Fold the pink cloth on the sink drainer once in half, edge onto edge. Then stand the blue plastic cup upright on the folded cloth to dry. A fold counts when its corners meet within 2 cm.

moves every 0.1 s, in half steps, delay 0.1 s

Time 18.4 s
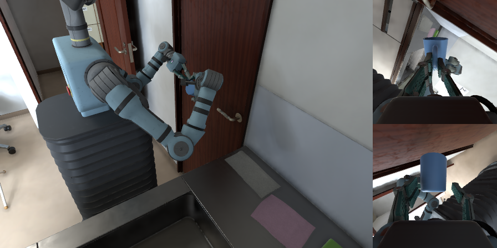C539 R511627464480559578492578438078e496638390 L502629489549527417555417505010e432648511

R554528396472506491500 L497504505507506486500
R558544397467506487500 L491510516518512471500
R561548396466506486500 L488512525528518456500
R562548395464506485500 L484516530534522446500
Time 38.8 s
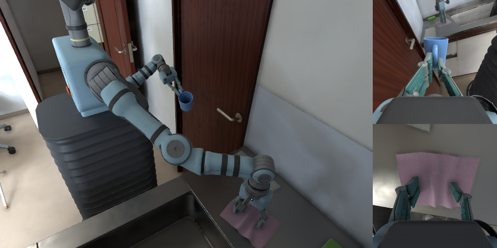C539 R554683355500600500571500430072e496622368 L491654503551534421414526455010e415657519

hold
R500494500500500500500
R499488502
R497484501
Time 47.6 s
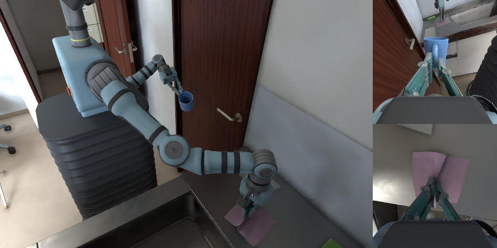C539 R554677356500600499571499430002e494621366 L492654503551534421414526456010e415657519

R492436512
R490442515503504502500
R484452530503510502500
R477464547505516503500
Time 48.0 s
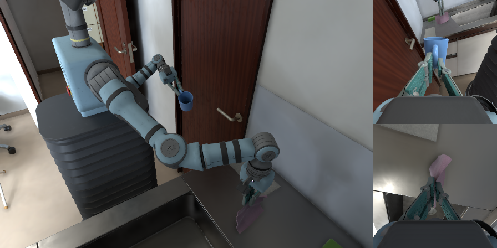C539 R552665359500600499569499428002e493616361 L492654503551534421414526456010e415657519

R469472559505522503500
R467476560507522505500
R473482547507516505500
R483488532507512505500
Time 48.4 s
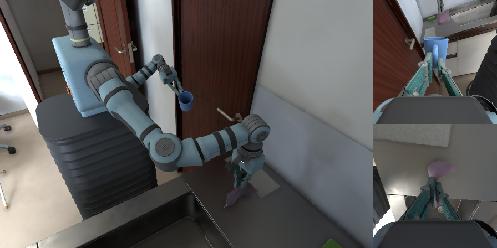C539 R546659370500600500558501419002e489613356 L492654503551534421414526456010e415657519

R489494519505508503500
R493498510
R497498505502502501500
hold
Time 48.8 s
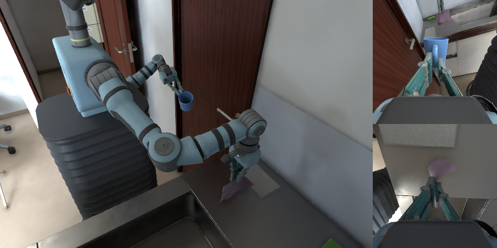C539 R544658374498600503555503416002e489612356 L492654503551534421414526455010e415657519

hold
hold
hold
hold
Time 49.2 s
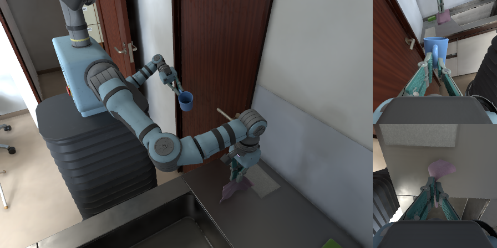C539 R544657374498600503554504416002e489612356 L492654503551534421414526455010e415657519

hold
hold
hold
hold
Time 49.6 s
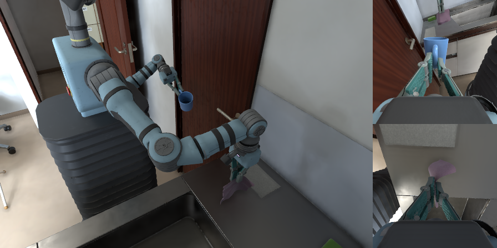C539 R544657374498600503554504416002e489612356 L492654503551534421414526455010e415657519

hold
hold
hold
hold
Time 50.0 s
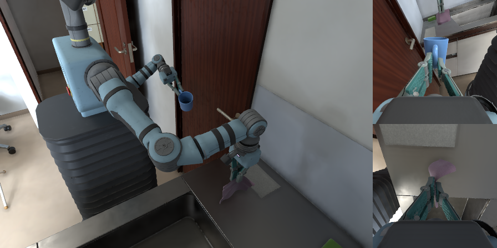C539 R544657374498600503554504416002e489612356 L492654503551534421414526455010e415657519

hold
R502510497
R504520491498500499500
R507530486497502498500
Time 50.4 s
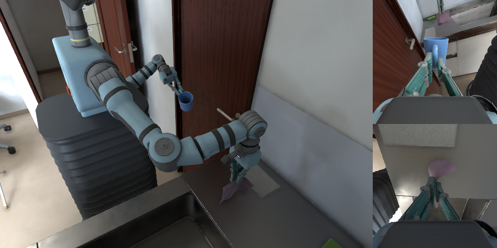C539 R545659374498600503554504416002e489612356 L492654503551534421414526455010e415657519

R514536480495502497500
R518532474493500495500
R521522469493500495500
R524512465492500494500
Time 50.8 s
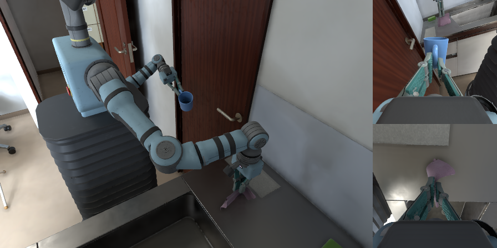C539 R547665370499600501554501416002e489616357 L492654503551534421414526455010e415657519

R525510464492500494500
R526510462492500494500
R525512464493500493500
R524516465491500492500
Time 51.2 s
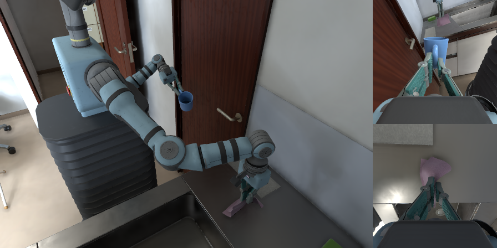C539 R553669361502600497554496416002e492618361 L492654503551534421414526455010e415657519

R523522467490500493500
R520526470
R519530472493502495500
R517532475492502494500
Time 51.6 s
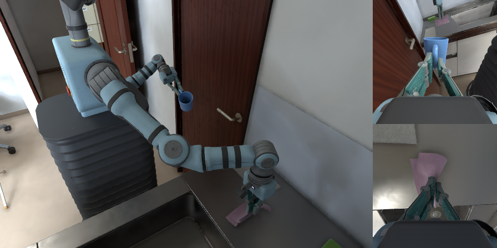C539 R557674354505600493554491416002e494619365 L492654503551534421414526455010e415657519

R516530477492500494500
R512526482
R511518488
R506508495497500498500
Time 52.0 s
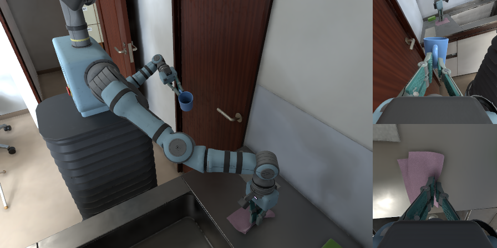C539 R560680350507599490553487416002e497621369 L492654503551534421414526455010e415657519

hold
hold
hold
R498498499497498498500
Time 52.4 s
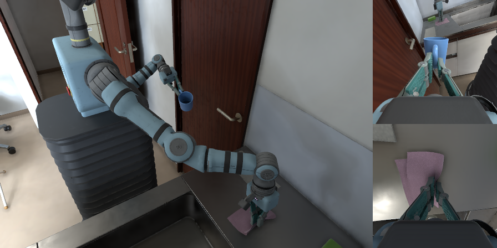C539 R560681349508599488553486417002e498621370 L492654503551534421414526455010e415657519

R496496502493494495500
R493496507490492490500
R490496510488490489500
R488496511487486491500
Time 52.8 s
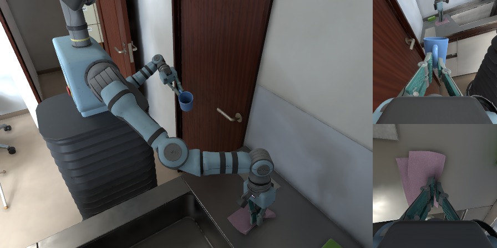C539 R560680350514597481556477420002e493623366 L492654503551534421414526456010e415657519

R489496512488486492500
R490496510491490492500
R493496507495494494500
R498498503497496498500
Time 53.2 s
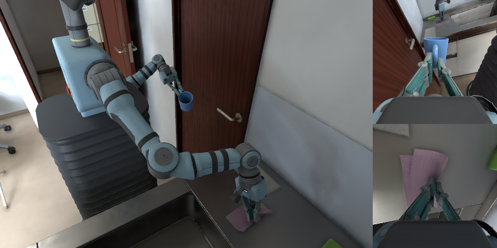C539 R558680353522594475560466428002e486622358 L492654503551534421414526456010e415657519

hold
R500500500
hold
hold
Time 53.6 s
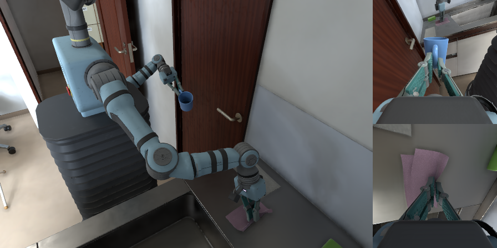C539 R557680353523594474561465429002e485622357 L492654503551534421414526455010e415657519

R500498500502500501540
R500496500502500501540
R502486501507504505540
R502476501514506512529
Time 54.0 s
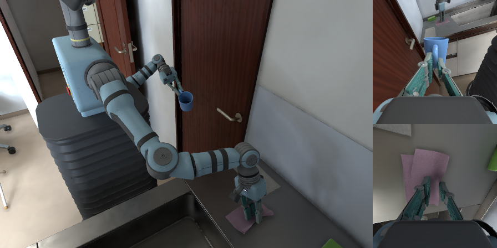C539 R557679353522594475561466429021e485622357 L492654503551534421414526455010e415657519

R503466499520508516500
R503460502522510517500
R502466504517508514500
R502478504512506511500
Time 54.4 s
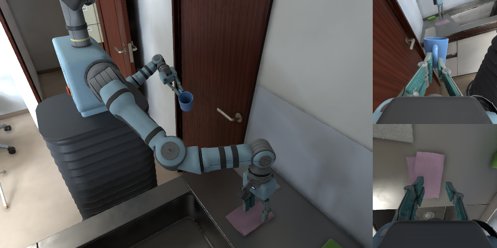C539 R558671353509599489559486421050e492619362 L492654503551534421414526455010e415657519

R501490503505504506500
R501496503
hold
hold
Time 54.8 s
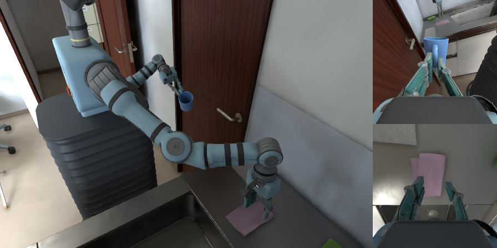C539 R558669353505600494558492419050e496617366 L492654503551534421414526455010e415657519

R505502511501498498476
R511504522504496498500
R517508538508496498500
R524512550511494498500
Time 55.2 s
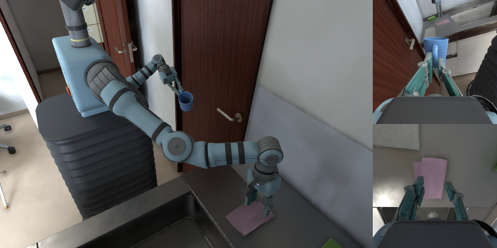C539 R560670356506600495559492420050e497618367 L492654503551534421414526455010e415657519

R527512557511492498500
R526510554509494497500
R521508541508496496500
R512504525507498497500
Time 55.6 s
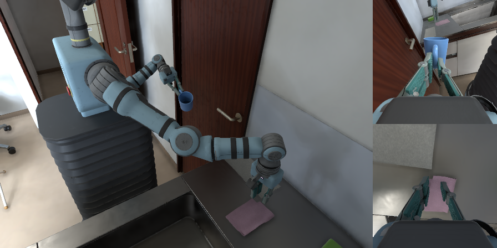C539 R566672368507600504563498422026e502619375 L492654503551534421414526455010e415657519

R507502512504498498500
R504502505
hold
hold
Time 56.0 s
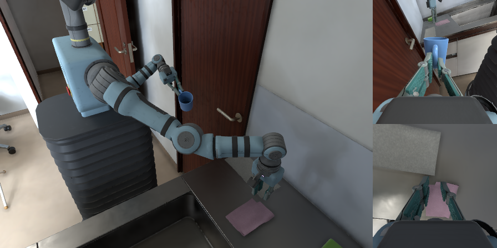C539 R567673371508599506564500423026e503619378 L492654503551534421414526455010e415657519

hold
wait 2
R499504502 L500504500
R499516502e502516501 L500516500e500516500
R500528500e502530501 L500528500e500532500
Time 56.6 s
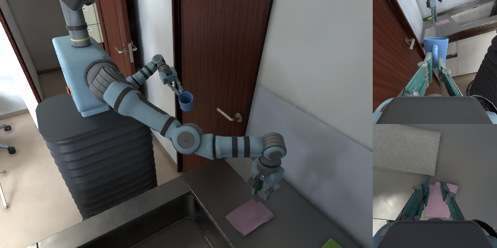C539 R567674371508599506564499423026e503619378 L492655503551534421414526456010e415657519

R500532500e502534501 L500532500e500536500
R500520500e500522500 L500520500e502524501
R500506500
hold
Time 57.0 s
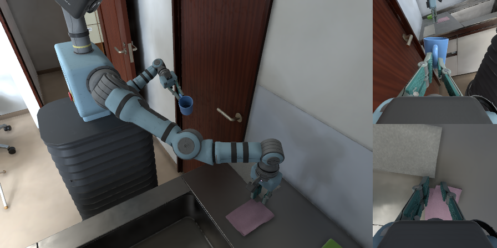C539 R567679371508599506564500423026e503625378 L492660503551534421414526455010e415663519

hold
hold
hold
R500502500502500501500
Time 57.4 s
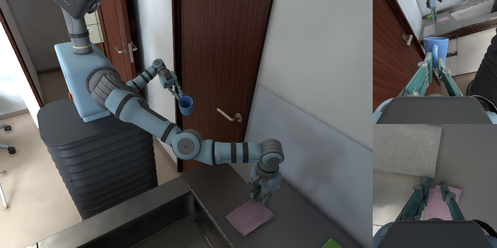C539 R567679371508599506564499423026e503625378 L492660503551534421414526455010e415663519

R498506499503500502500
R496506499505500503500
R494508501505498506500
R497508501
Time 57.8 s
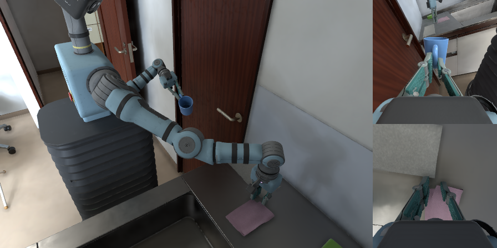C539 R567680371507599509564502423026e504624379 L492660503551534421414526455010e415663519

R499508502502500501500
R500508500
R500500500
hold
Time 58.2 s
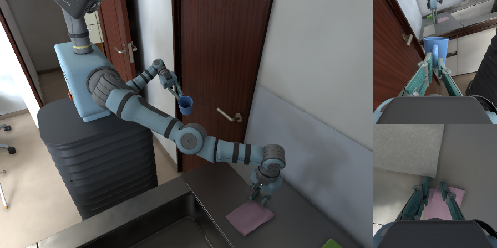C539 R566682371505599511564505423026e506621380 L492660503551534421414526455010e415663519

hold
hold
hold
hold
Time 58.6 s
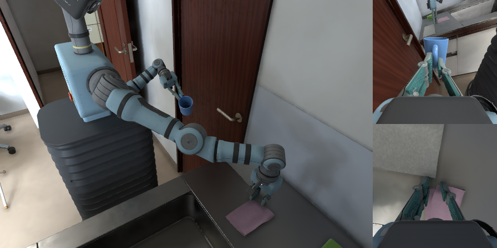C539 R566682371505599511564505424026e505621380 L492660503551534421414526455010e415663519

hold
R500502500
hold
hold
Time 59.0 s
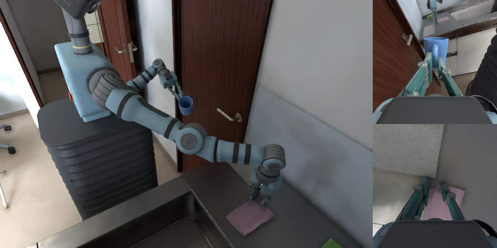C539 R566682371505599511564505424026e506621380 L492660503551534421414526455010e415663519

R500504500498500499500
R499506502497500498500
R497504501497500498500
hold
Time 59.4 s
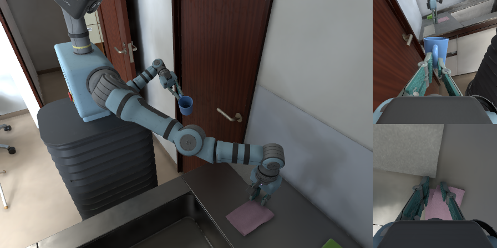C539 R566682371506599509564503423026e504623380 L492660503551534421414526456010e415663519

R500504500
hold
hold
R500506500502500501500
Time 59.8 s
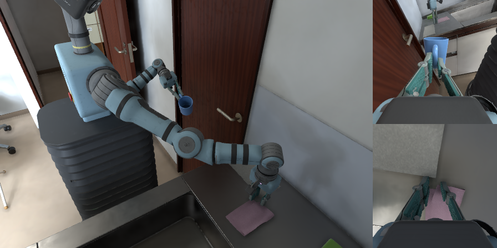C539 R566682371506599508564502423026e504624379 L492660503551534421414526455010e415663519

R501506498503500502500
hold
R500506500
hold
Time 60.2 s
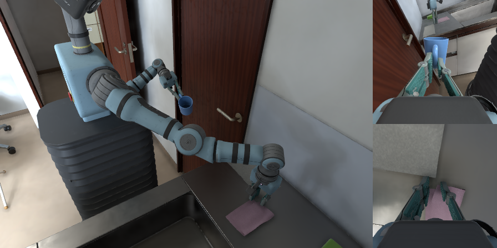C539 R566682371505599510564504423026e505622380 L491660503551534421414526455010e415663519

hold
R500506500502500501490
hold
hold
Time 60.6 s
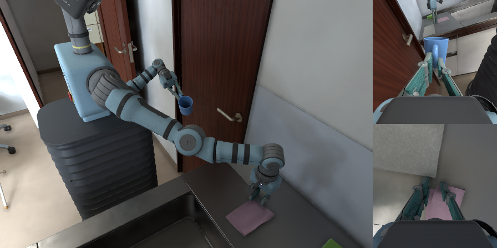C539 R566682371505599510564504423026e505622380 L491660503551534421414526455010e415663519

R500506500500500500497
hold
hold
hold
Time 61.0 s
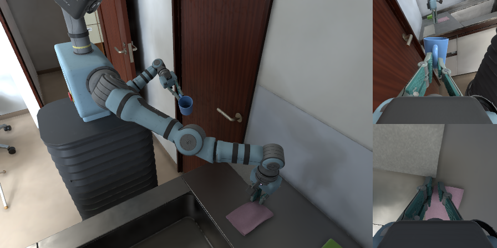C539 R566682371505599510564504423014e505622380 L491660503551534421414526455010e415663519

hold
hold
hold
hold
hold
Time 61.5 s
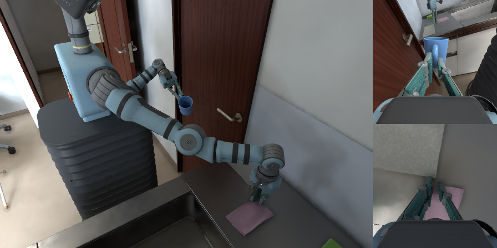C539 R566682371505599510564504423014e505622380 L492660503551534421414526455010e415663519

hold
hold
hold
hold
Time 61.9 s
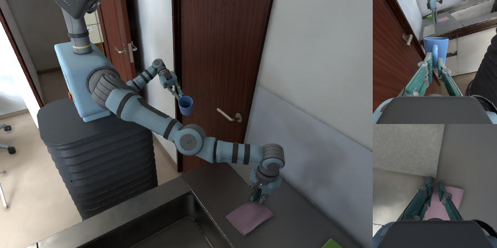C539 R566682371505599510564504423014e505622380 L492660503551534421414526455010e415663519

hold
hold
hold
hold
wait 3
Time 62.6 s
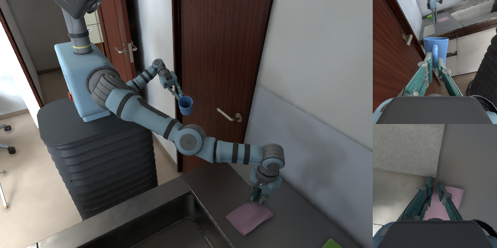C539 R566682371505599510564504423014e505622380 L492660503551534421414526455010e415663519

hold
hold
hold
hold
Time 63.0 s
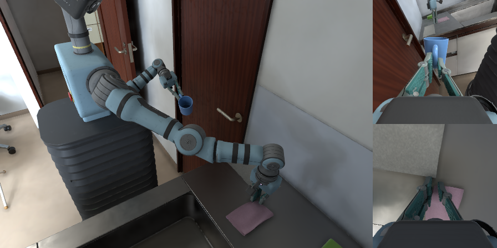C539 R566682371505599510564504423014e505622380 L492660503551534421414526455010e415663519

hold
hold
hold
hold
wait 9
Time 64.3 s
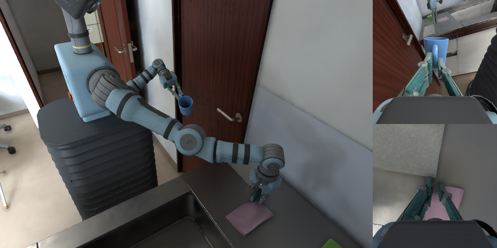C539 R566682371505599510564504423014e505622380 L492660503551534421414526455010e415663519

hold
hold
hold
hold
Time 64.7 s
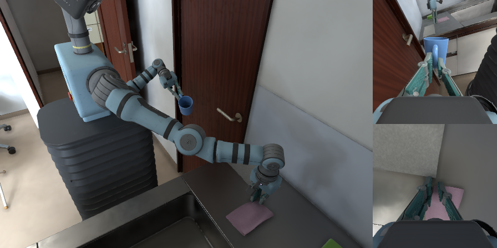C539 R566682371505599510564504423014e505622380 L492660503551534421414526455010e415663519

hold
hold
hold
hold
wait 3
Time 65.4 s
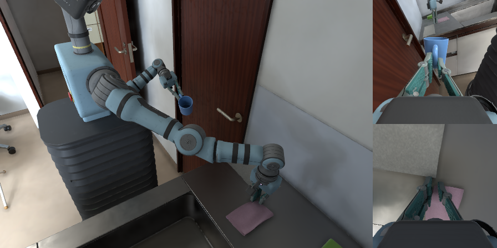C539 R566682371505599510564504423014e505622380 L492660503551534421414526455010e415663519

R499506502502500501500
R499506502503500502500
hold
hold
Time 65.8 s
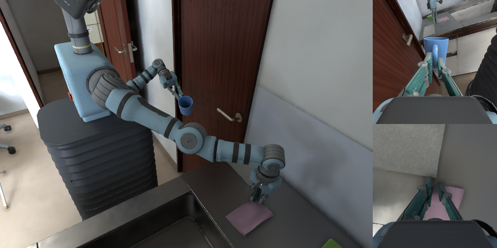C539 R566682371504599511564506424014e506621381 L491660503551534421414526455010e415663519

hold
R498506503
R495506507
R493506507
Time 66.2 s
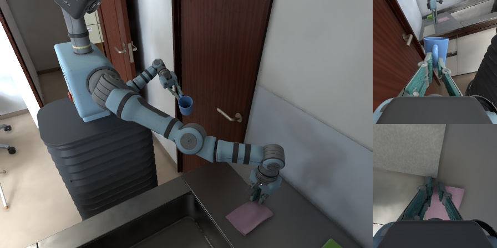C539 R566682372504599511564506424014e505622380 L491660503551534421414526455010e415663519

R494506505
R495506504
hold
hold
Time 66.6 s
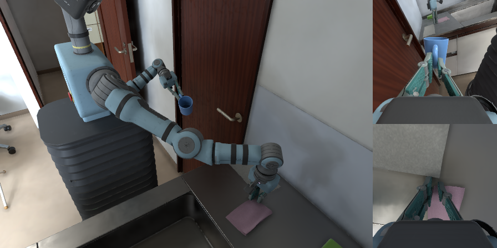C539 R565682373504599511564505424014e504625379 L491660503551534421414526455010e415663519

hold
R500496500
R499484502
R499466504499500497500
R498452506496500495500
